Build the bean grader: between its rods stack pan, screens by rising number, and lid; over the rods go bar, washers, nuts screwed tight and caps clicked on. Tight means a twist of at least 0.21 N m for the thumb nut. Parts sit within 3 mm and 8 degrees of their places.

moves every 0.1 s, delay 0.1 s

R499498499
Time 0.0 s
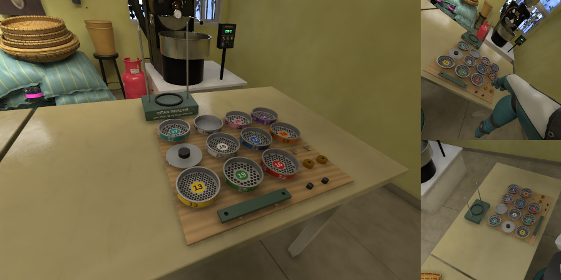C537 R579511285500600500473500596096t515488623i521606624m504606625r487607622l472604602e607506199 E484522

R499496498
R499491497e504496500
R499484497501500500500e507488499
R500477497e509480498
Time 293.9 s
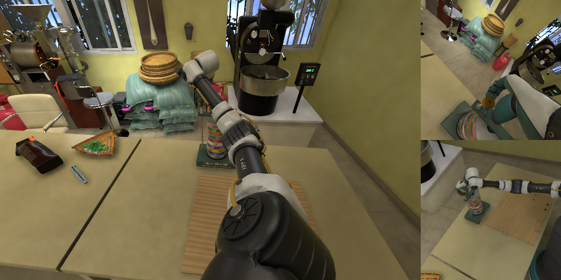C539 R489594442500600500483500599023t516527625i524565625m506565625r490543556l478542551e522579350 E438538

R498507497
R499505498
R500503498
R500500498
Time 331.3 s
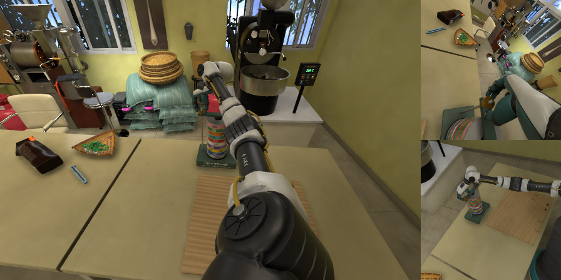C539 R488605441501600500424501565027t515525624i524566626m507567625r490540566l479539560e523575351 E438538

R501498496501532500500t500503499i499497499m499499499
R501498496501538500500t501509498i499494498m499496498r500500498l500500498
R502498497500543500500t502515496i498491498m499492497r500500497
R502498498500547500500t503513497l501500497
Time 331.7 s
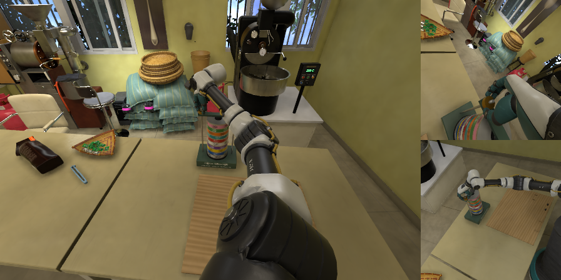C539 R489605441501600500460500592025t514527624i525566626m506567625r490540565l479539559e532579349 E438538

R501498498500551500500t504513497i498489497m500492497r500500497
R501498498500552500500t507514496r500500497l501501498
R502499497500552499500l501500498
R503498496500546498500t508514496i497493497m499490496r500500497l500500498
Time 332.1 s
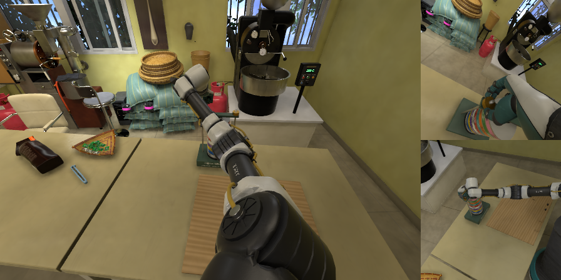C539 R488605442499600500518501598023t512528624i525562625m507568625r490540562l479540556e516586348 E438538

R503498496500529498500
Rt508514496i497493498m499486495r500501497l500500498
Rt502510498m500485495r500501497l500501498
Ri498495499l500501498
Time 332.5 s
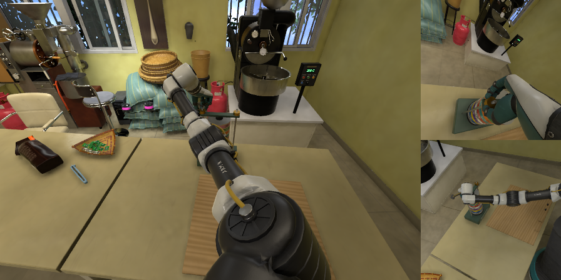C539 R488605441500600500557500582018t517531623i524560624m506569625r490540559l479540554e500582346 E438538

R507497494
R507498494500500499500t501505498i499498499m499493498
R507498494500497499500t500500499i500500499m499500500r500500501l500499501
R507498495499485500500t500498500i500502500m499502500
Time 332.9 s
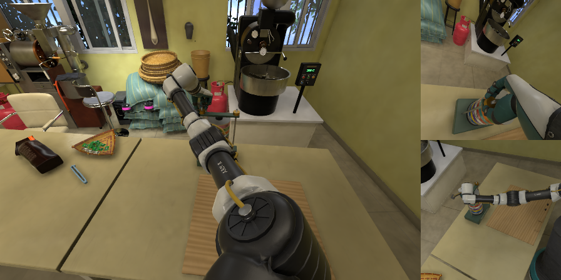C539 R488605441500600500556500583019t517531623i525560625m507569626r490541557l478541552e500582346 E438538

R507498496499470500500t500496500i500504500m500504500
R506498497500460499500t499492500i500510500m500505499r500500502l501500502
R505498498500456499500t498491501i500511500l501500504
R503498499500455500500t497491501i499511500m500499500r500501504
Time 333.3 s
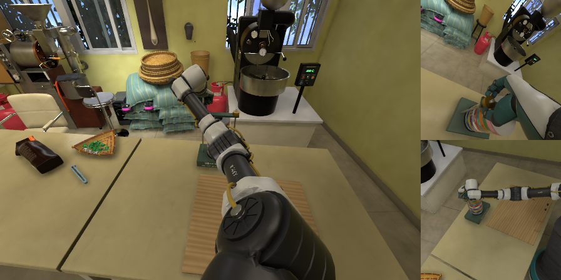C539 R489605441501600500519500598032t517525623i526568625m506574625r490541559l478540554e513586348 E438538

R500498498500454501500t498497501i498505500m500498500r500500504l500499504
R498497498500464501500i498500500r500500504
R498496498501481501500t500502500r500500502l500500502
Rr500500502
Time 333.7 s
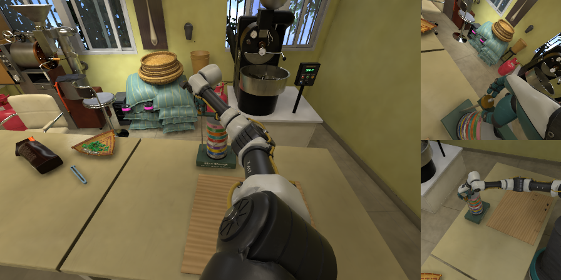C539 R489605441501600500467501594039t515520624i524574625m506573625r490541564l478539558e529581348 E438538

Rr500500502
hold
hold
hold
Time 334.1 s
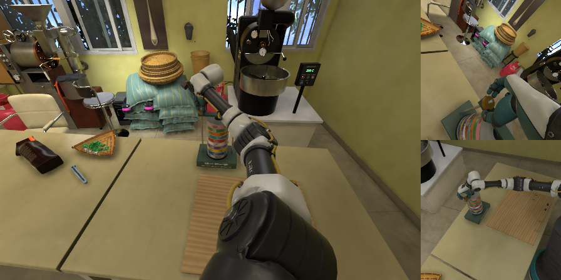C539 R489605441501600500465500594038t515521624i524573625m506573625r490541566l478539559e531580348 E438538

hold
R500498499
hold
hold
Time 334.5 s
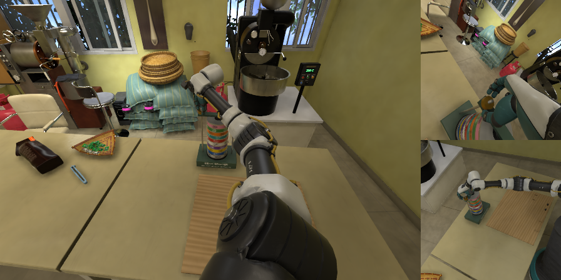C539 R489605442501600501465500594038t515521624i524573625m506573625r490541566l478539559e531580348 E438538

hold
R501499497499500500500t500504500i500496500m500496500
hold
R501498497499501500500t500504500m500496500
Rt500504500i500497500m500495500
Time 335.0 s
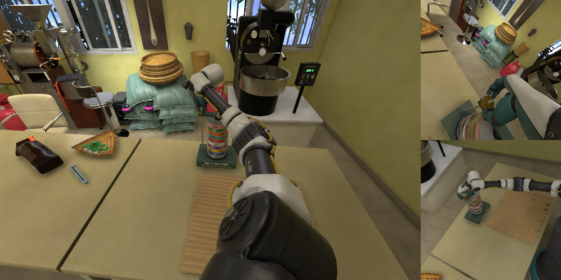C539 R489605441501600500465501594032t515523624i524571625m506570625r490541566l478539559e530580348 E438538

R500498498500502500500i500497500
R500498498501505500500t500504500i500497500m500495500
R500498498501519500500t500499500i500497500m501500500
R500498498500534500500i500499501
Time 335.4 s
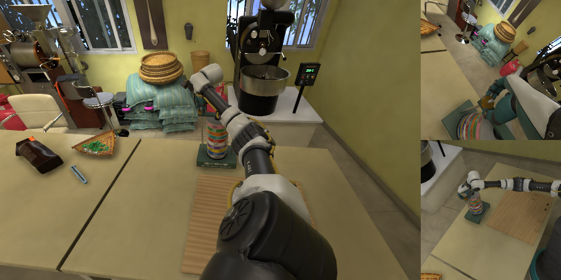C539 R489605441501600499468501595027t515525624i524567625m506566625r490541566l478539559e530581348 E438538

R500499498500543500500t501511497i499497499m500495498r500500499
R500499498500546500500t502522494i499492498m499489496r500500497l500500497
R500499498500546499500t503529490i498487495m499486494l501500497
R499498498500543499500m499489495r500500497
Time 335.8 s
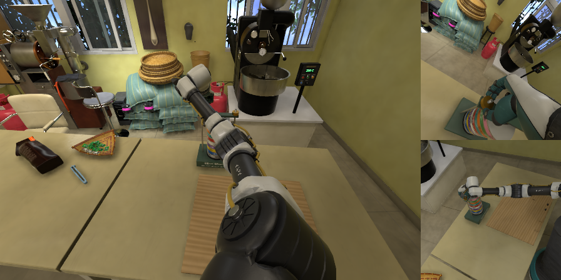C539 R489605442499600499521501598023t513527624i524566625m507564624r490541565l478539559e515586348 E438538

R499498498500528498500t508528490i498488496m499489496r500500497l501501498
Rt512527491i498490497l501501498
Rt515527491m499487495r500500497l500500498
R502497497500501500500t516527491i498490497r500500497l500500498
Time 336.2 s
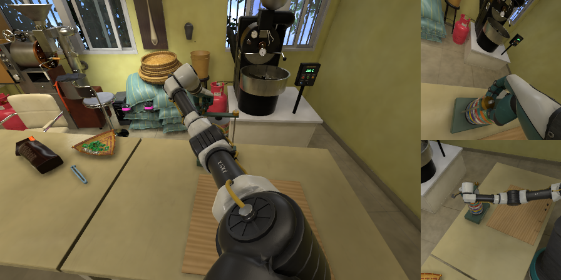C539 R489606442500600499557501582020t506529623i524563624m506564625r490541561l479540555e500582347 E438538

hold
Rt509514497i499495499m500493498r500500499
R500497498t499500500i499500500m500499500r500500502l500500501
R501492498t500498500i500502500m500502500r500500502
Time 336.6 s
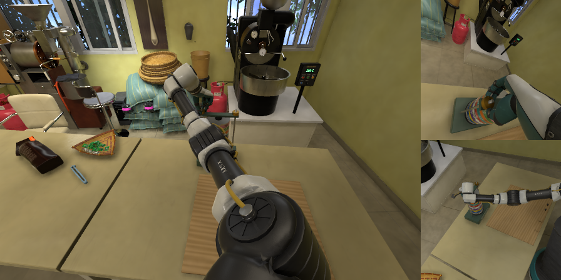C539 R489605442500600499557501582020t506529623i524564624m506564625r490540558l479540553e499582347 E438538

R500484497t500496500i500504500m500504500
R499475495500499500500t503489500i500511500m500511500r500500502l500500502
R496470492500495500500t506488501i500511501m500511500l501499502
R494475488500490500500t507492501r500500502l500499504
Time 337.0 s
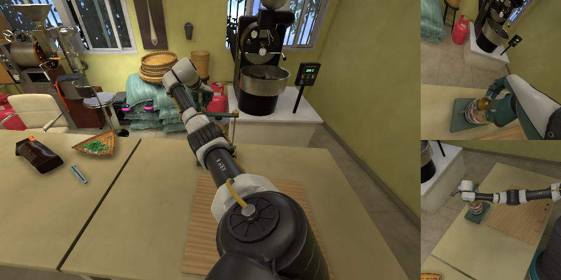C539 R488599441500600499556501583035t507522623i524572625m506572625r491540561l479540555e498579348 E438538

R491486484500486500500t506497501r500500502
R489495481500483500500
R487498479500482501500t502500500r500500502l500500502
R487498479500481501500r500500502
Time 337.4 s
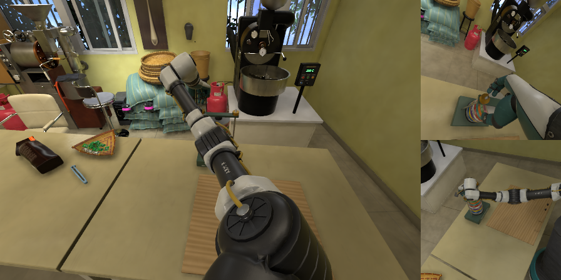C539 R485595436501600499542500591046t514516624i524577626m506577625r491540563l478539558e503583348 E438538

R487498479500481500500t501500500
R486498480500481500500r499500502
R486498480499482501500
R487498480499482501500
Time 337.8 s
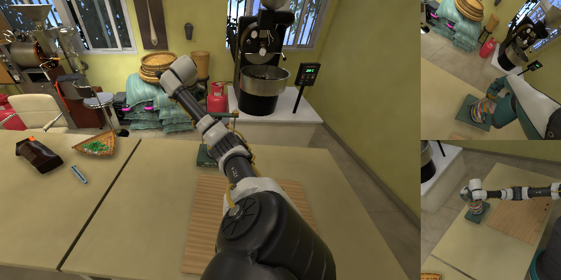C539 R479594428501600500514500599046t515516624i524577626m506577625r490540566l478539560e514588347 E438538

R488498481500483501500
R490498484500485500500
R492498488499489500500
R495498492499493501500
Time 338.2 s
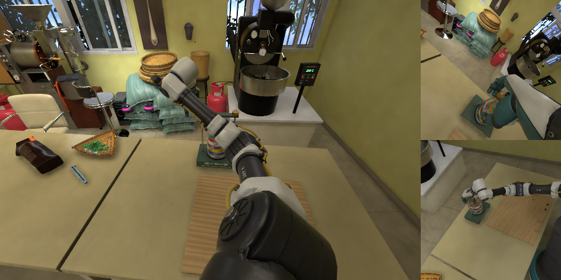C538 R474594421501600500492500600046t515516624i524577626m506577625r490540566l478539560e525587347 E438538

R497498496500497501500
hold
hold
hold
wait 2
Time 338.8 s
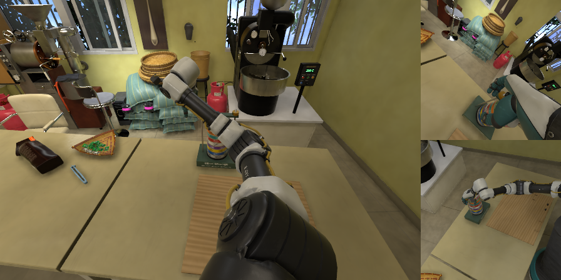C539 R473594420500600500488500599046t515516624i524577626m506577625r490540566l478539560e527586347 E438538

R499498499
hold
hold
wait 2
B495498500
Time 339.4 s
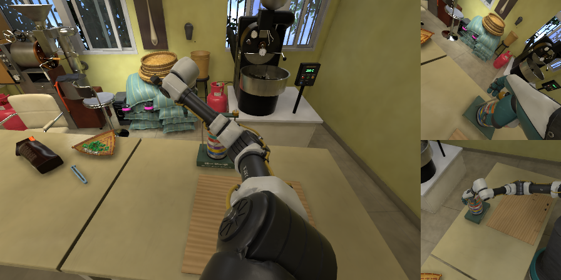C539 R473594420500600499488501599046t515516624i524577626m506577625r490540566l478539560e527586347 E438538

B486494500
R503498498 B477490500
B470487499
B463485499
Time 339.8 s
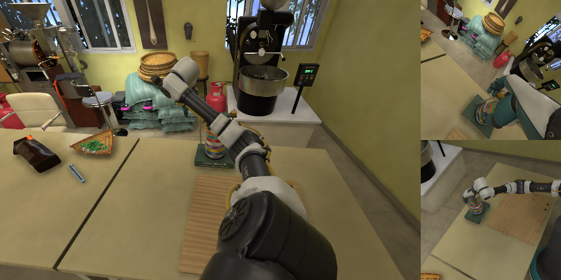C539 R474594420501600499488501599046t515516624i524577626m506577625r490540566l478539560e530586347 E438538

B460483499
B460483499
B463484499
B467486500
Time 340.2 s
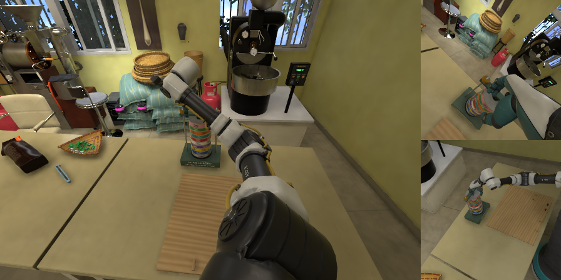C538 R473594421500600500488500599046t515516624i524577626m506577625r490540566l478539560e526586347 E438538

B474489500
B482493500
B492497500
hold
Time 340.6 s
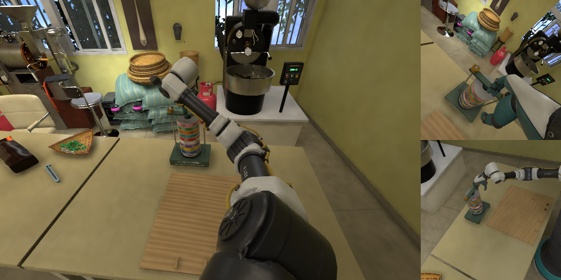C538 R472594420500600500488500599046t515516624i524577626m506577625r490540566l478539560e526587347 E438538

hold
hold
hold
hold
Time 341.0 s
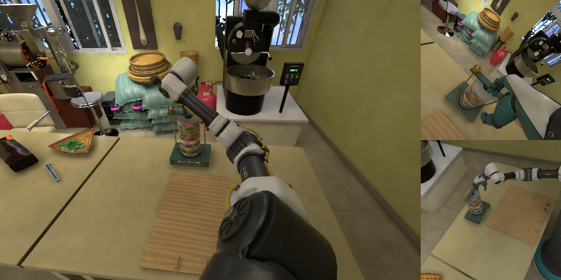C539 R473595420500600499488501599046t515516624i524577626m506577625r490540566l478539560e527586347 E438538

hold
hold
hold
hold
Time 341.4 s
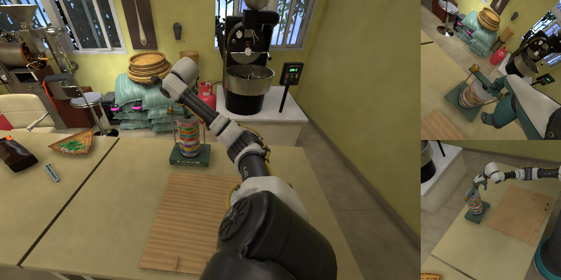C538 R473594420500600500488500599046t515516624i524577626m506577625r490540566l478539560e526586347 E438538

hold
R505497507
R511496516500499500500
R519495526500498500500
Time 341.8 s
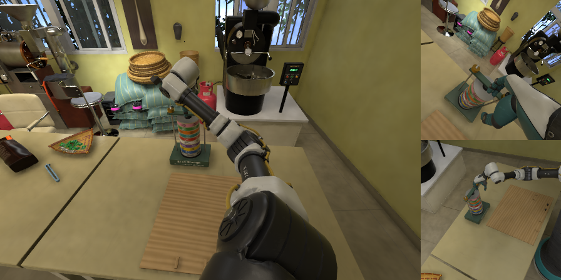C538 R474594421500600499488501599046t515516624i524577626m506577625r490540566l478539560e527586347 E438538

R526496533501496500500
R532497534501495500500
R534500531501495500500
R529501523501495500500
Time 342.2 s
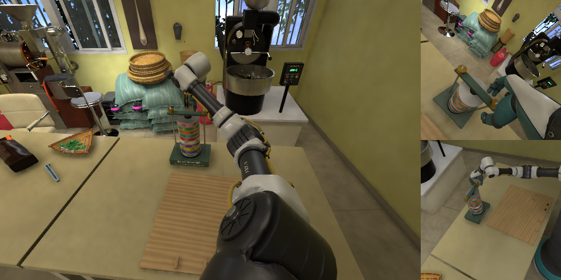C539 R483594434500600499483501599046t515516624i524577626m506577625r490540566l478539560e527581349 E438538

R521501514
R511500506
hold
hold
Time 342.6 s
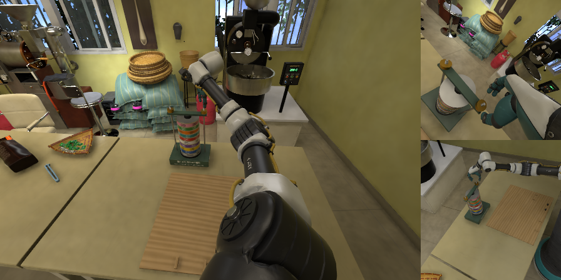C539 R492595441500600500479500598046t515516624i524577626m506577625r490540566l478539560e529578349 E438538

hold
hold
R501498498500499500500
R501498497
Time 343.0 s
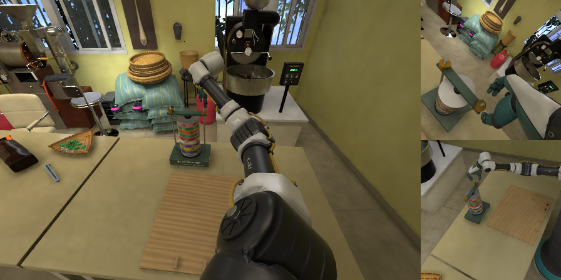C539 R492595441500600500479500598046t515516624i524577626m506577625r490540566l478539560e529578350 E438538

hold
hold
hold
R500506498t500504500i499498500m500499500
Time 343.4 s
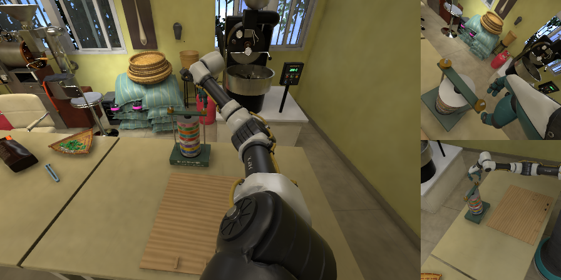C539 R492595441500600500478500598046t515516624i524577626m506577625r490540566l478539560e529577349 E438538

R499514498t501511498i499494499m500495499r500500498l501500498
R500518498t500505500i500497500m500498500r500500499l501500500
R500517498t500499500i500501500r501500500
R500515498i500503500r500500501l500500501
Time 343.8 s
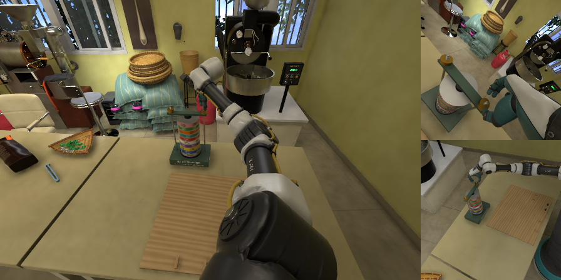C539 R492600441500600500478500598036t515523624i524573625m506574625r490540565l479539559e531579349 E438538

R500513498
R500507498t500498500
hold
hold
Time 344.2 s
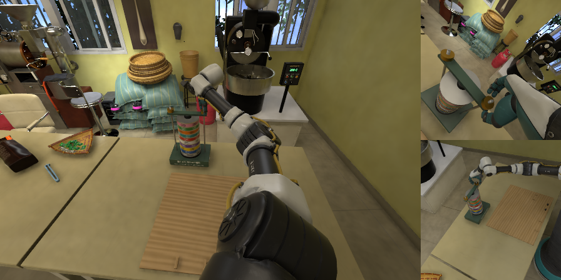C539 R492605441500600500478500598042t515519624i523576625m506575625r490540566l479539560e533580348 E438538

hold
R501499498500501500500t500505500i500496500m500496500
R500499498500503500500
R500498498500505500500m500496500
R500498498501508500500t500504500i500496500m500496500
R500498498500520499500t500503500i500496500m500496500
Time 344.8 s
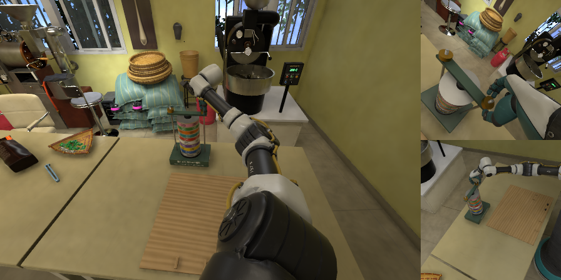C539 R492605441500600500482500598034t515523624i523572625m506571625r490540566l479539560e532581348 E438538

R500498498500533499500t500503500m500496500
R499499498500541500500t500498500i500496500m500496500
R499499498500543500500i500496500m500496500
R499499498500542500500m500496500
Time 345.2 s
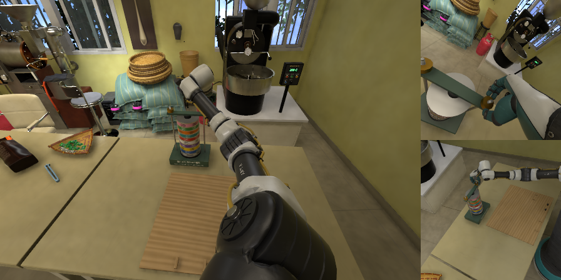C539 R492605442500600500520500598028t514524624i523568625m506567625r490540566l479539560e519585348 E438538

R499498497500539499500i500496500m500496500
R499498497500526498500i500496500m500495500
R499498496500512499500i500496500m500501500
R500498496t501507499i500499499m500497498l500500499
